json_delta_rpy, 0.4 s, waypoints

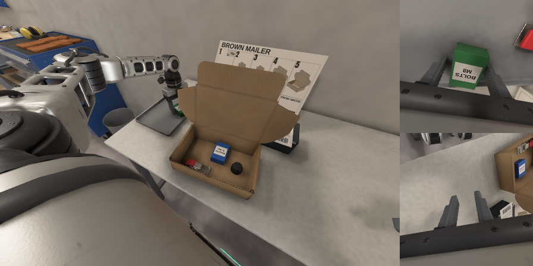R 330 -225 1011, -2 49 -87, -5 87 49, 30. L 477 440 871, -3 -14 -99, 98 -20 0, 70. Base. Head 36 48. Camera 104 46 1285, 54 39 -74, 59 -81 0

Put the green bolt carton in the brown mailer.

{"right": {"position": {"x": -0.1, "y": -0.1, "z": 0.0}}, "left": {"position": {"x": -0.1, "y": 0.0, "z": 0.5}, "rotation": {"roll": 0.0, "pitch": 0.0, "yaw": 0.1}, "grip": 0.27}, "head": {"pan": 0.1, "tilt": 0.0}}
